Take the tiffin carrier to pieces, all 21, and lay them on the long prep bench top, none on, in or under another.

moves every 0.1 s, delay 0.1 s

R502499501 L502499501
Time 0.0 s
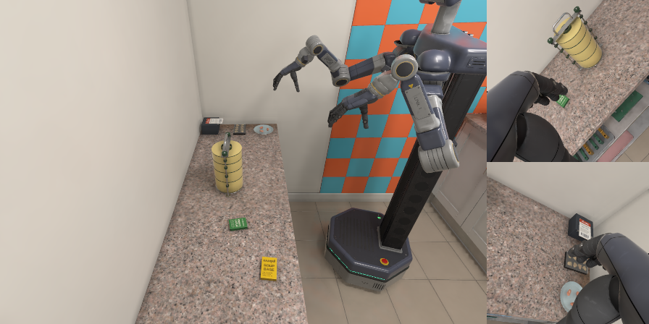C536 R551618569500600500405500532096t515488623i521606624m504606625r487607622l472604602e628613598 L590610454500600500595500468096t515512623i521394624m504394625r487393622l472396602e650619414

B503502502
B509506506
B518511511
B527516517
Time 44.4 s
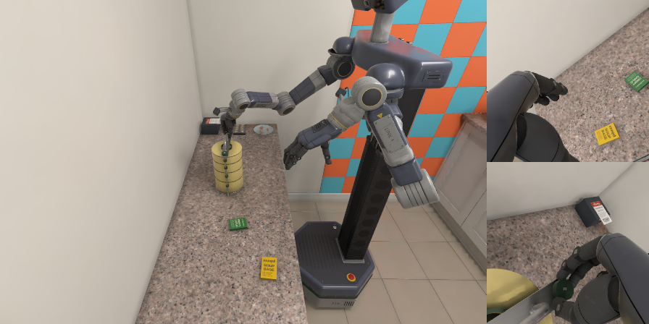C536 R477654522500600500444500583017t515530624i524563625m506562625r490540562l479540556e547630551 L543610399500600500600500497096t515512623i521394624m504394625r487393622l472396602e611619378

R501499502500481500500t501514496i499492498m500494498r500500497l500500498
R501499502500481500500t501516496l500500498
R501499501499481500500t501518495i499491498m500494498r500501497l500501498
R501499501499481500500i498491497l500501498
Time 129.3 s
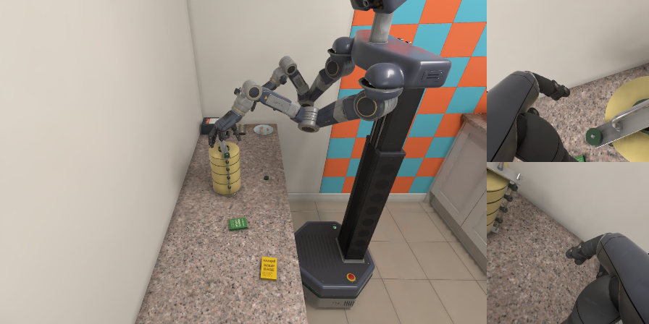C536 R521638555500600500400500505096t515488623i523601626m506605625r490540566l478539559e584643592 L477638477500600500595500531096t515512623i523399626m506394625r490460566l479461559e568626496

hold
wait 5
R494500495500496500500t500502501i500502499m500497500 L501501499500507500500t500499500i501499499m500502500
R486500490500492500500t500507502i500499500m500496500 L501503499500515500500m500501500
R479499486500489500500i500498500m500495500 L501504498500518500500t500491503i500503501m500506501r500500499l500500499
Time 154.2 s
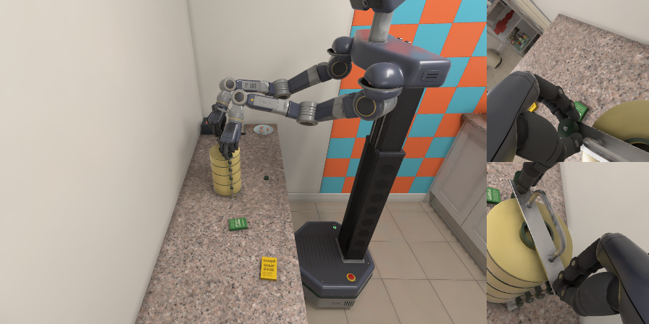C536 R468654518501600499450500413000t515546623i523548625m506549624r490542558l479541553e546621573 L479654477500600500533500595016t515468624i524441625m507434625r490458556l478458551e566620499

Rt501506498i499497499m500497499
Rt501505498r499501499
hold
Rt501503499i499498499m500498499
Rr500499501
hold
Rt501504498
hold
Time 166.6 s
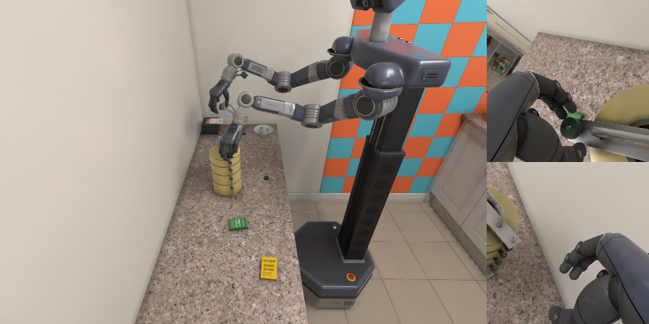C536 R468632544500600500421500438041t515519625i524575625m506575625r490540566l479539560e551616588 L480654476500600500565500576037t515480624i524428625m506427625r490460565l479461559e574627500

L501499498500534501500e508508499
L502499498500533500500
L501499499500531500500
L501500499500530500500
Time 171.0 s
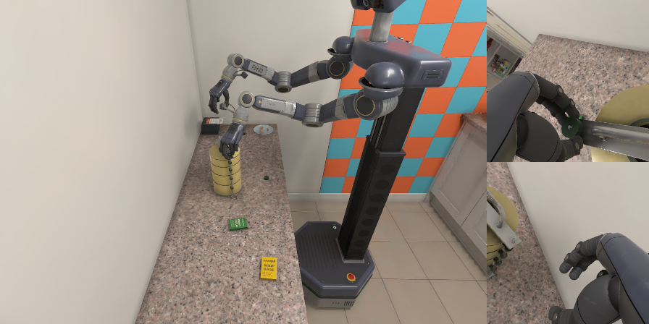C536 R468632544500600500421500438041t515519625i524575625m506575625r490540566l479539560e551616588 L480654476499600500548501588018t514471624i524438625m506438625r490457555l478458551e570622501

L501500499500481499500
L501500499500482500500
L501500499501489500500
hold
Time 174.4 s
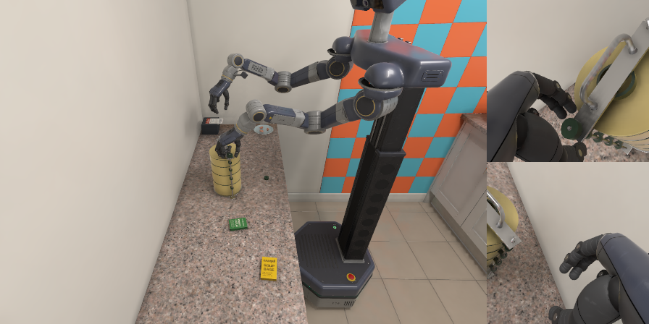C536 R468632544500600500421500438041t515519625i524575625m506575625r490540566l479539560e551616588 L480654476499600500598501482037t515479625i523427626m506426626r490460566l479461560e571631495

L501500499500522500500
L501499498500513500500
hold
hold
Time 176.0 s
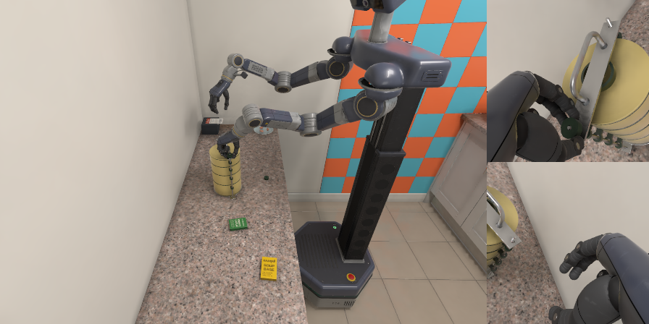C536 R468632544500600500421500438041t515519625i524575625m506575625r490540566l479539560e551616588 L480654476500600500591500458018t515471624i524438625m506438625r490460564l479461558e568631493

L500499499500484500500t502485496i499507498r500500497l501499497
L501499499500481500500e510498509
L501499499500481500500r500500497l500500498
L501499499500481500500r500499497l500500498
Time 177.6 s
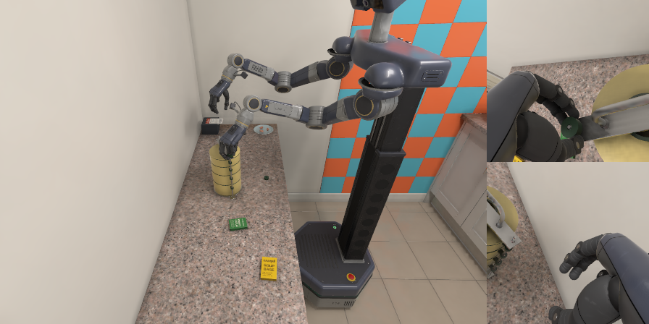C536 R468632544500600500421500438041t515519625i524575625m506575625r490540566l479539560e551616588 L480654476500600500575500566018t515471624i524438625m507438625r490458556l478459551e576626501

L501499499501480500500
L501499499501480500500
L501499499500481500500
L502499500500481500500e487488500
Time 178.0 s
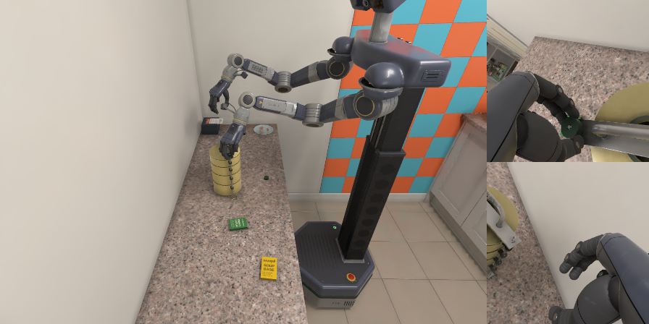C536 R468632544500600500421500438041t515519625i524575625m506575625r490540566l479539560e551616588 L480654476499600500552500586018t515470624i524437625m507438625r490458556l478459551e572623501

L502499500500481500500e486486500
L501499499500481500500
L501499499501483500500
L501499499501490500500
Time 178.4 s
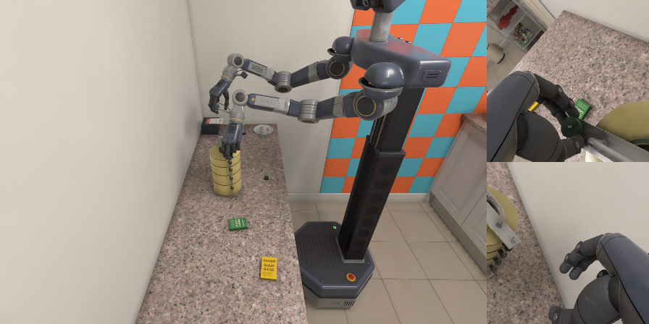C536 R468632544500600500421500438041t515519625i524575625m506575625r490540566l479539560e551616588 L480654476499600500525500597018t515470624i524437625m507438625r490458556l478459551e566618501

L501499499500496500500
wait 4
L502499499
L502498500
hold
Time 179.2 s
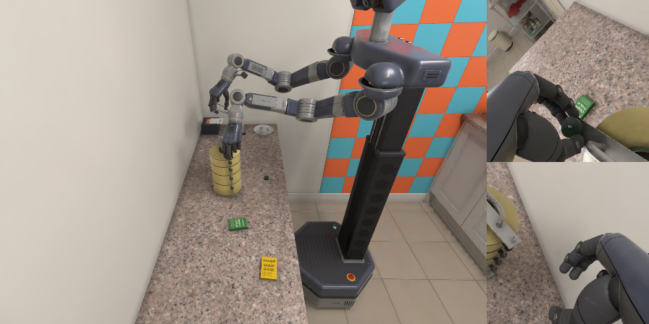C536 R468632544500600500421500438041t515519625i524575625m506575625r490540566l479539560e551616588 L480654476500600500522500598018t515470624i524437625m507438625r490458556l478459551e565617500

hold
Lt502490497i499506498m499506498r500499500
Lt501496499i500502499m500502499
Lt500501500i500499500m500499500r500501500
Lt500502500i500498500m500498500r500501500
Lt500503500i500497500m500497500
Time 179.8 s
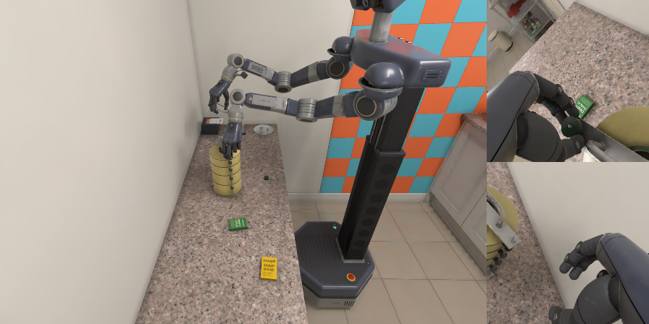C536 R468632544500600500421500438041t515519625i524575625m506575625r490540566l479539560e551616588 L481654476499600500522500598020t515471624i524436625m506436626r490458556l478459551e565617501

Lt500504500i500496500m500496500
Lt500507500i500493500m500491499r500500503l500500503
L501500498m500493500r500501504l500501503
Lm500496500r500501507l501502506
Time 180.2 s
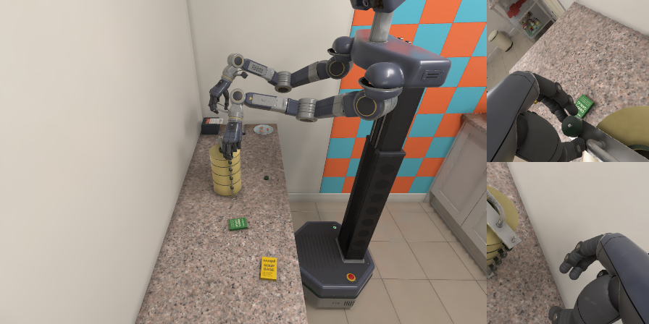C536 R468632544500600500421500438041t515519625i524575625m506575625r490540566l479539560e551616588 L481654476499600500522500598033t515477624i524429626m506429625r490459558l478459553e565617501

hold
L502500499500502500500r500500504l500500503
L501499499500508500500r500500502l500500502
L501499499500516500500r500500502
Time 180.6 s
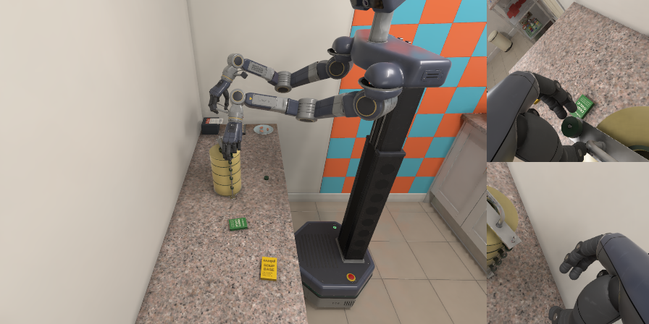C536 R468632544500600500421500438041t515519625i524575625m506575625r490540566l479539560e551616588 L481654476500600500525500597037t515479624i524427626m506427626r490459564l479460558e566618501

L502500499501526500500
L502500499501534500500l500500501e520514504
L501499499500536500500e518512503
L501499499499536501500e513511500
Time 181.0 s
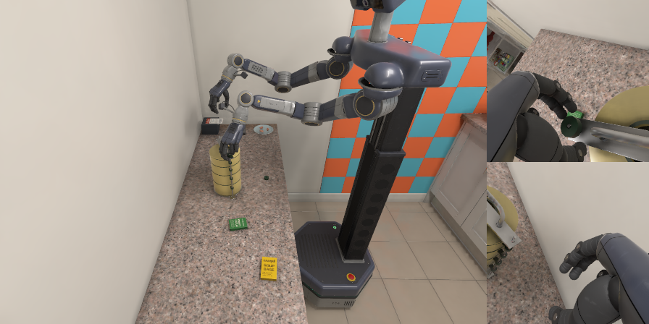C536 R468632544500600500421500438041t515519625i524575625m506575625r490540566l479539560e551616588 L481654476500600501563499578037t515479624i524427626m506427626r490459566l479461559e575624502

L501499498500535501500
L501499498500533500500
L501499499500531500500
L501499499500531500500
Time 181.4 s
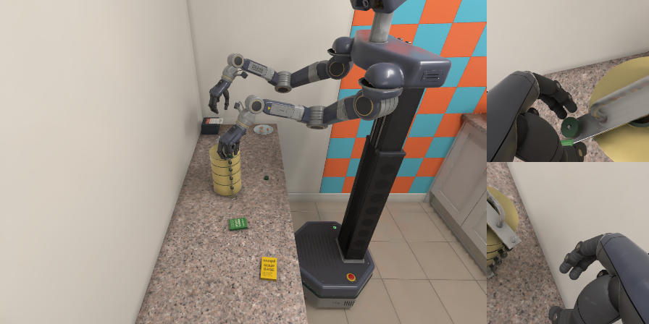C536 R468632544500600500421500438041t515519625i524575625m506575625r490540566l479539560e551616588 L480654476500600500593500536037t515479624i524427626m506427626r490459566l478460559e577628501

L501500498500530500500
L502500499500528501500
L502499499500526501500e487500493
L501499499500525500500e484497492
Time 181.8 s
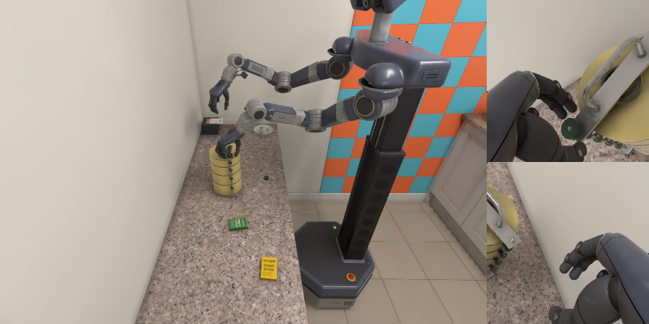C536 R468632544500600500421500438041t515519625i524575625m506575625r490540566l479539560e551616588 L480654476499600500600501492037t515479624i524427626m506427626r490459566l478460560e573629497

L500500499500524500500e483497490
L501500499500522500500e484498490
L501500499501513500500e489498494
L501499499501504500500
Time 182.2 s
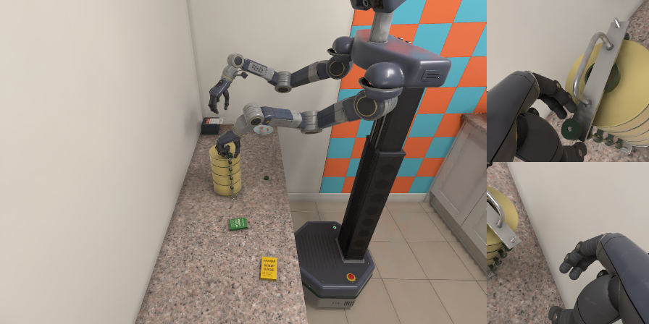C536 R468632544500600500421500438041t515519625i524575625m506575625r490540566l479539560e551616588 L480654476500600500592500461037t515479624i524427626m506427626r490459566l478460560e568629494

hold
Lt500496500i500505500m500505500
Lt500495500i500506500m500506500
Li500506500m500506500
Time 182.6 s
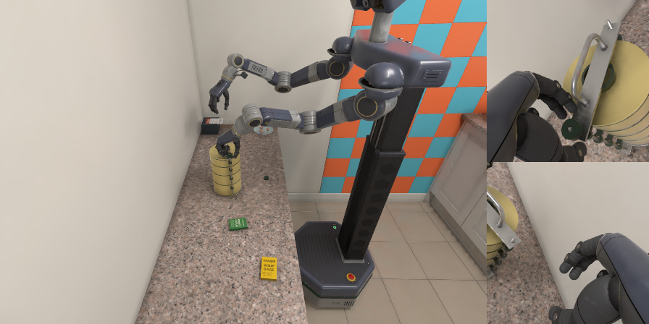C536 R468632544500600500421500438041t515519625i524575625m506575625r490540566l479539560e551616588 L480654476500600501591500458033t515477624i524429626m506429626r490459566l478460560e567628494

Lt500496500i499506500m500506500
Lt500496500i500506500m500506500
Lt500496500i500506500m500506500
Lt500501500i500506500m500506500
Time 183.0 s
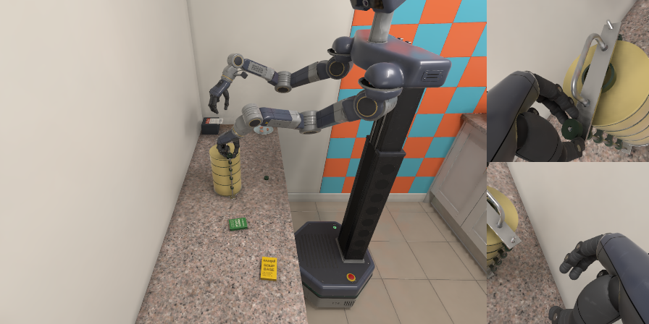C536 R468632544500600500421500438041t515519625i524575625m506575625r490540566l479539560e551616588 L480654476500600501591500458021t515473624i524437626m506436626r490459566l478460560e567628494

Li500506500m500501499
L502500499500499500500t500497499i500502499m500503498
L502500499500492500500t500490498i499502499m500505498r500500499l500500499
L502500499500484500500t501486497i499504498m500507498r500500497l501500497
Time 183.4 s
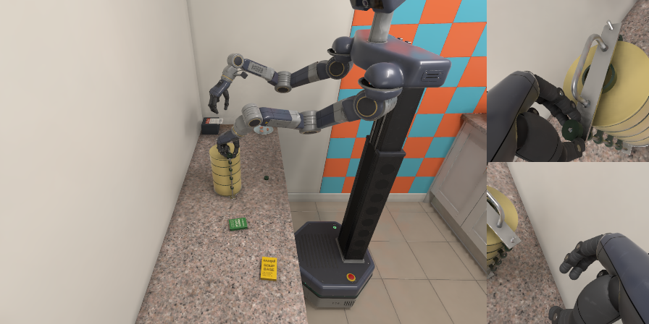C536 R468632544500600500421500438041t515519625i524575625m506575625r490540566l479539560e551616588 L480654476500600501592500460019t515473624i524440626m506437626r490459566l478460559e568629495

L502499499500481500500t501488498
L502499499500481500500r500500497
L502500499500481500500t502489497i498506498m499509496r500500497l500500498
L502500499500481500500t502487497l500500498e509497508
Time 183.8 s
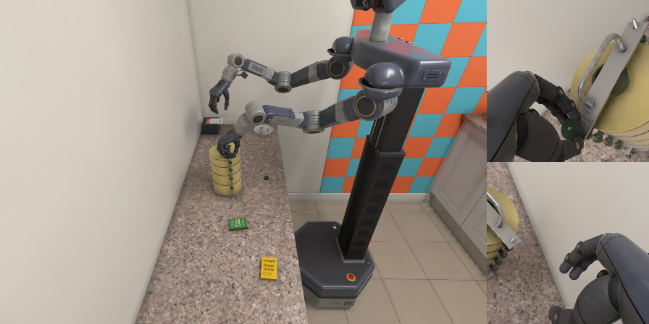C536 R468632544500600500421500438041t515519625i524575625m506575625r490540566l479539560e551616588 L480654476500600501599500488018t514471624i524440626m507437626r490460562l479460557e574629497

L502500499500481500500t503486496i498507498m499510496r500500497l500500498
L502500499500481500500r500499497l500499498
L501500499499481500500l500499498
L501500499500481499500i499508497r500499497l500499498
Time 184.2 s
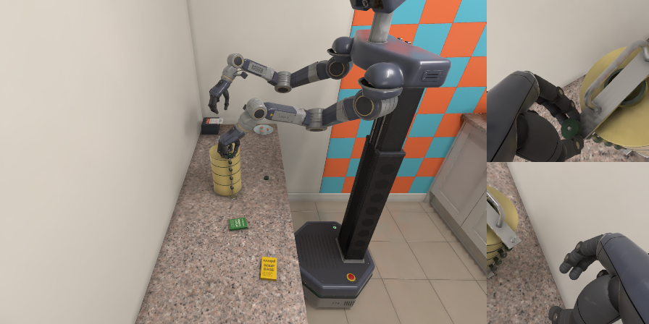C536 R468632544500600500421500438041t515519625i524575625m506575625r490540566l479539560e551616588 L480654476499600501599501517017t515471624i524440626m506438626r490459559l479460554e577628500

L502500499500481499500
L502500499500481500500
L502500500500481500500t501487496r500499499l500499499
L502499500500481500500
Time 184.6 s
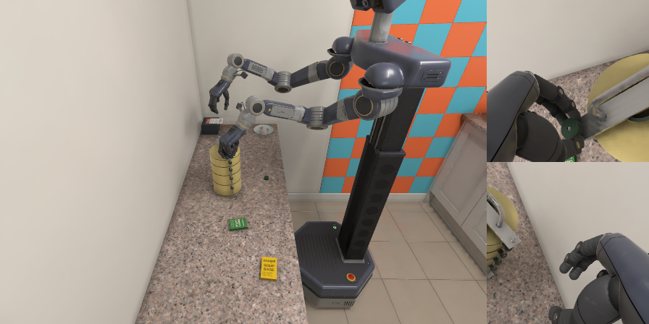C536 R468632544500600500421500438041t515519625i524575625m506575625r490540566l479539560e551616588 L480654476499600501591500542017t516471624i524440625m506438626r490459557l478459552e577627501

L502499500500481500500e495492503
L502499500500480500500e493490503
L502499500500480499500
L502500500500481499500
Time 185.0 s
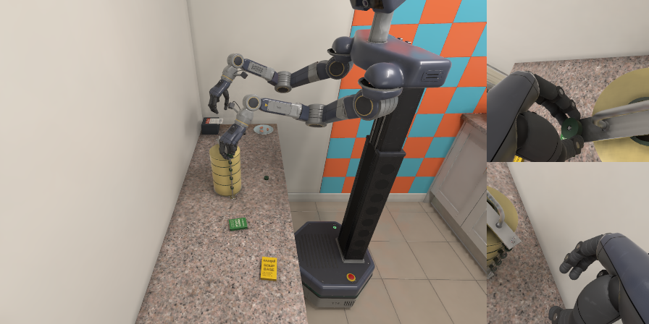C536 R468632544500600500421500438041t515519625i524575625m506575625r490540566l479539560e551616588 L480654476499600500572501570017t515470624i525440625m506438626r490458556l478458551e575624503

L502500500501481500500
L502500500501481500500
L502500500500481500500
L502500500500481499500
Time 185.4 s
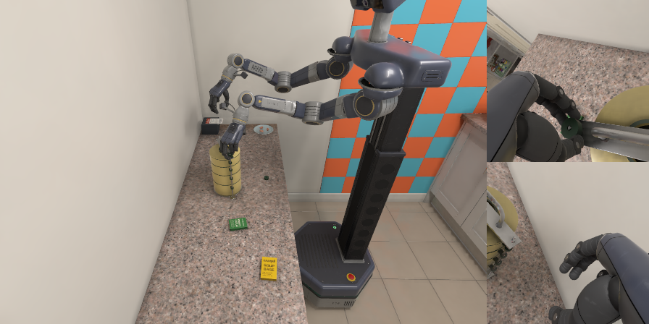C536 R468632544500600500421500438041t515519625i524575625m506575625r490540566l479539560e551616588 L480654476499600500548501588016t515470624i525440625m506438626r490458556l478458551e571621502

L502499500501481499500
L502499500501482500500
L502499500501489500500
hold
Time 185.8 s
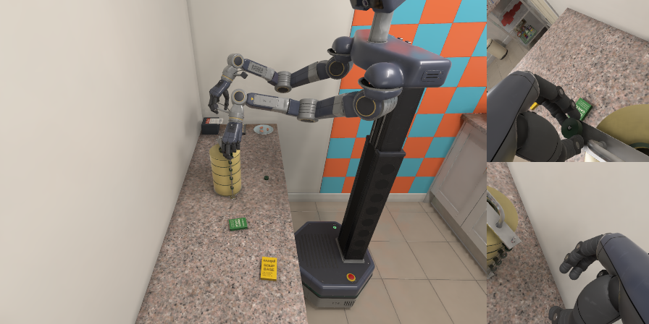C536 R468632544500600500421500438041t515519625i524575625m506575625r490540566l479539560e551616588 L480654476499600500523501597017t515470624i525440625m506438626r490458556l478458551e565617501

hold
Lt501490497i498506498m500507497
Lt500497499i499502499m500502499
Lt500501500i500499500m500499500
Lt500502500i500498500m500498500
Lt500503500i500497500m500497500
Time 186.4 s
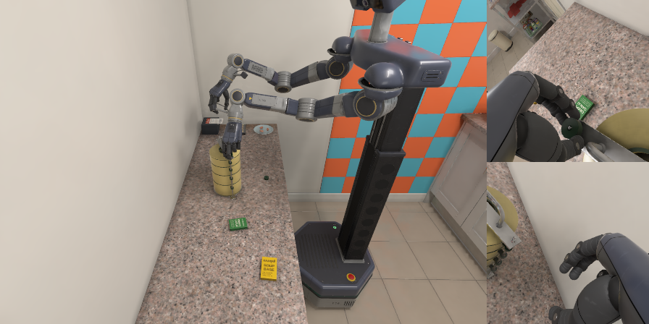C536 R468632544500600500421500438041t515519625i524575625m506575625r490540566l479539560e551616588 L480654476499600500522500598020t515472624i525438626m506436626r490458556l478458551e565617501

L502500499t500504500i500497500m500497500
Lt500508500i500488499m500491499r500501502l501502502
Lt500505500i499488499r500502506l500501503
Li499492499m500495499r500500505l500502506
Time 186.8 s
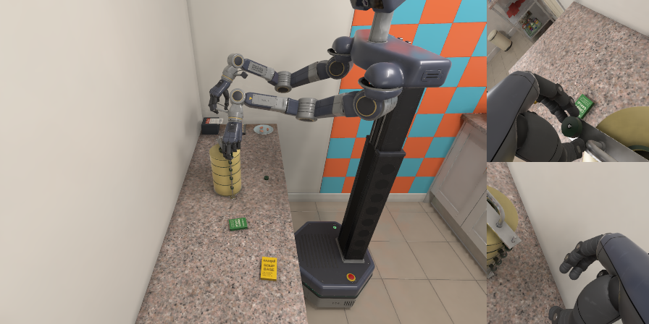C536 R468632544500600500421500438041t515519625i524575625m506575625r490540566l479539560e551616588 L480654476500600500522500598029t515476624i525433626m506431626r490458557l478459552e565617501

Li499499500r500501503
L501499499500501500500m500501500r500500502l500500503
L501499499500508500500i500502501r500500502l500500502e504501503
L502500499500516500500r500500503e512506505
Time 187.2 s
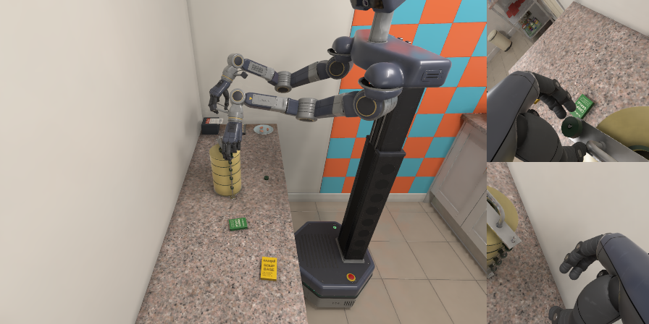C536 R468632544500600500421500438041t515519625i524575625m506575625r490540566l479539560e551616588 L480654476500600500524500597038t515479624i524426625m506427625r490459562l478460558e566617501

L503500499500526500500
L502500499500534500500r500500502l501500501
L501499499500536501500
L501499499500536501500r500500501
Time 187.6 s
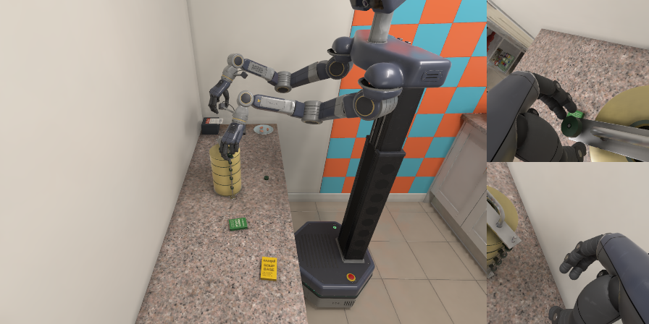C536 R468632544500600500421500438041t515519625i524575625m506575625r490540566l479539560e551616588 L481654476500600500563500578037t515479624i524427626m506427625r490459565l479461559e575624503

L501500499500535500500e509507500
L501500499500533500500e504504499
L501499499500532500500e499504496
L502499498500531501500e495504494
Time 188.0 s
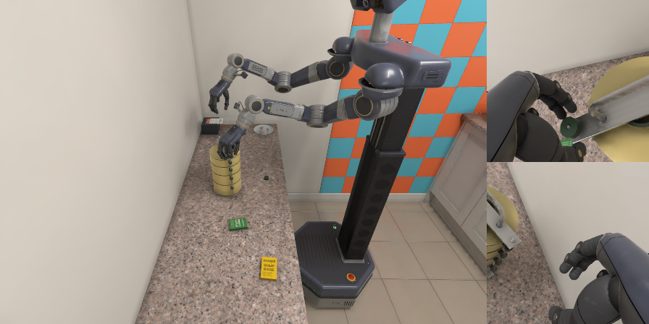C536 R468632544500600500421500438041t515519625i524575625m506575625r490540566l479539560e551616588 L481654476500600501593500536037t515479624i524427626m506427625r490459566l479460559e577627502

L502500498500529501500
L501500498500528500500
L501500499500527500500
L501499499500526500500
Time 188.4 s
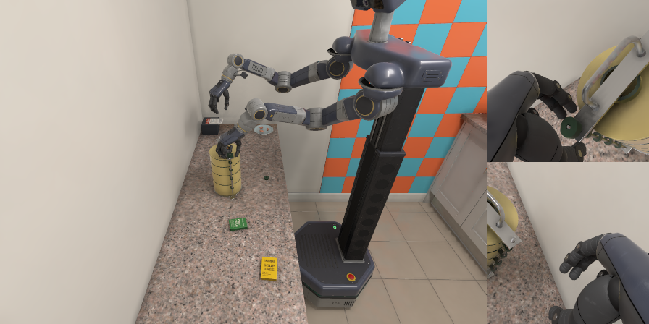C536 R468632544500600500421500438041t515519625i524575625m506575625r490540566l479539560e551616588 L481654476500600500600500492037t515479624i524427626m506427625r490459566l479460559e573628498

L501499499500524500500e483497492
L501499499500521500500
L502499499501513500500
L502500499
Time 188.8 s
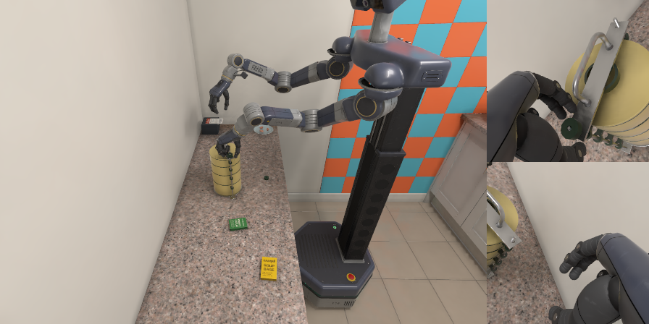C536 R468632544500600500421500438041t515519625i524575625m506575625r490540566l479539560e551616588 L481654476500600500592500461037t515479624i524427626m506427625r490459566l479460559e568628496

hold
Lt500497500i500505500m500504500
Lt500496500i500506500m500505500
Li500506500m500505500
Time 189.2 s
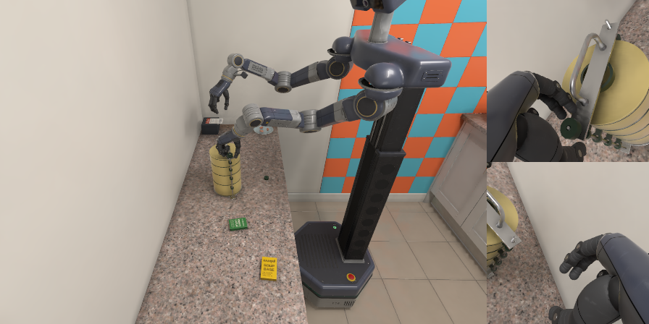C536 R468632544500600500421500438041t515519625i524575625m506575625r490540566l479539560e551616588 L481654476500600501591500458033t515478624i524430626m506429625r490459566l479460559e567628495

Lt500497501i500506500m501505500
Lt500497501i500506500m501505500
L501499499t500496500i500506500m500505500
Lt500494500i500506500m500505500
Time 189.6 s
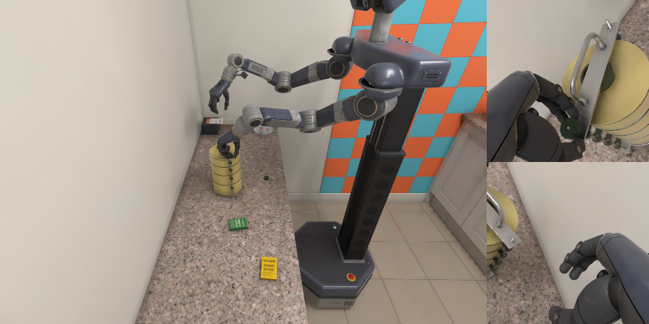C536 R468632544500600500421500438041t515519625i524575625m506575625r490540566l479539560e551616588 L481654476500600501591500458023t515474625i524437626m507435625r490459566l479460559e567628495

Lt500494500i500507500m500500499
L501499499500499500500t500498499i500503499m500502499
L501500499500492500500t501492497i499504498m500505498r500500499l500500499
L501500499500484500500t501487496i498506497m499508498r500500497l500500497
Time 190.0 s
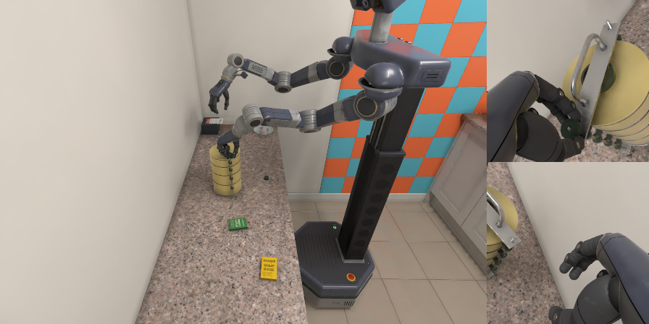C536 R468632544500600500421500438041t515519625i524575625m506575625r490540566l479539560e551616588 L480654476500600501592500460019t515472625i525440626m507436625r490459566l479460559e568628496

L502499499500481500500t501489497i499505498m499505498
L502499499500481500500r500500497
L502499498500481500500i499505498m500505498r500500497l501499498e510497508
L502499498499481500500m500506498l501499498e509496508
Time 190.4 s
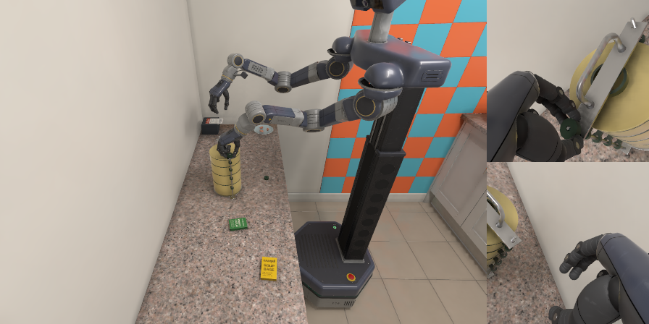C536 R468632544500600500421500438041t515519625i524575625m506575625r490540566l479539560e551616588 L481654476500600501599500488017t515470624i524440626m506436625r490460562l479460556e574628499

L502499499499481500500t502489497i498507498m500507498r500500497l500499498e508497507
L502499499500481500500t502488497l500500498
L502499498500481500500t502487497i498508498m500508497r500500497l500500498
L502499498500481500500l500500498
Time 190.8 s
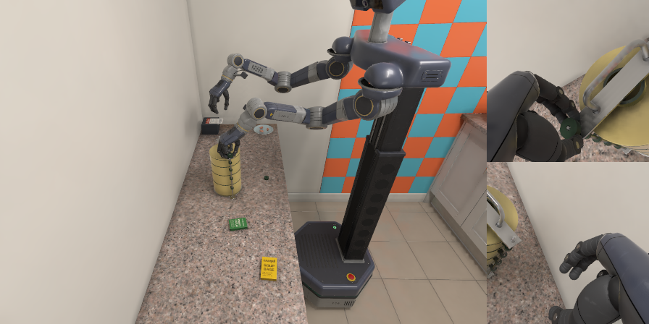C536 R468633544500600500421500438041t515519625i524575625m506575625r490540566l479539560e551616588 L480654476500600501599500514017t515470624i524440626m506436626r491460560l479459554e577627501

L502500498500481500500i498509497r499499498l500499498
L502500499500481500500t501488496
L502500499500481499500
L502500499500480499500r500499499
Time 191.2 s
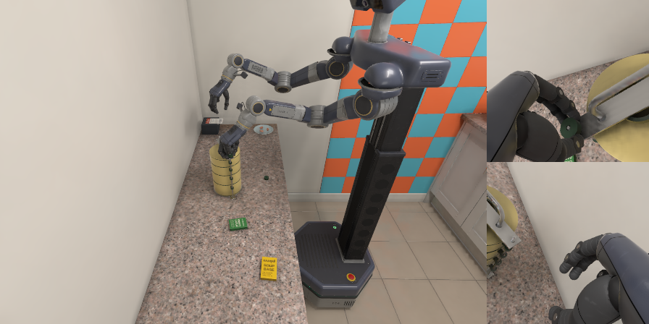C536 R468632544500600500421500438041t515519625i524575625m506575625r490540566l479539560e551616588 L480654476499600500591501542017t516470624i524440626m507436625r490459557l479459552e578626502

L502499499500480500500
L503499499500481500500e493492502
L503500499500481499500
L502500499500481499500
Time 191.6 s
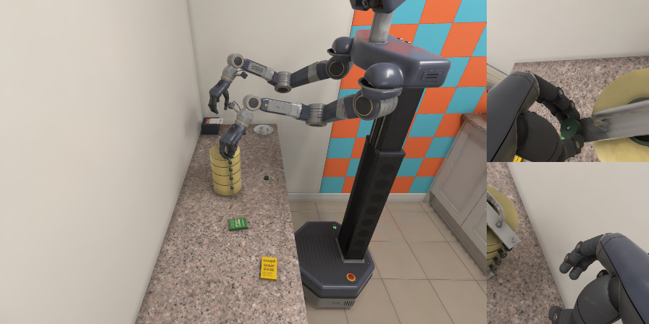C536 R468632544500600500421500438041t515519625i524575625m506575625r490540566l479539560e551616588 L480654476499600500572501569017t515470624i524440626m507437625r490458556l479458551e576623503

L502499499500481499500
L503499499501481499500
L503500499501481500500
L503500500500481500500
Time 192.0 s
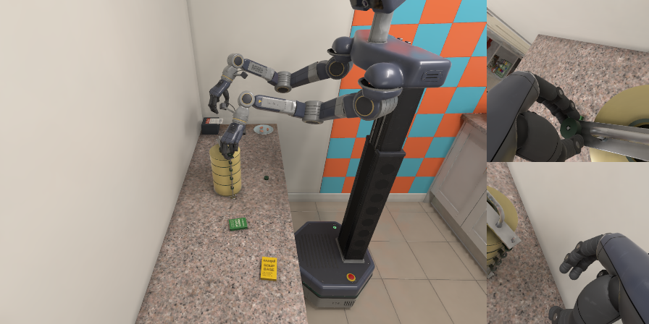C536 R468632544500600500421500438041t515519625i524575625m506575625r490540566l479539560e551616588 L480654476499600500549500587017t515470624i523440626m507437625r490458556l479458551e571620503

L502499500500481499500
L502499499501482499500
L502499499501489499500
hold
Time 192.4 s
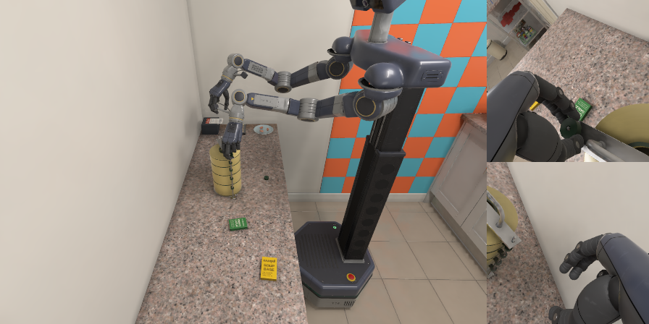C536 R468632544500600500421500438041t515519625i524575625m506575625r490540566l479539560e551616588 L480654476499600500523500597017t515470624i523440626m507437625r490458556l479458551e565617501

hold
L503499500500500500500t500490498i499506498m499506498r500499499
Lt500497499i500502499m500502499r500499500e498496501
Lt500501500i500499500m500499500r500501500
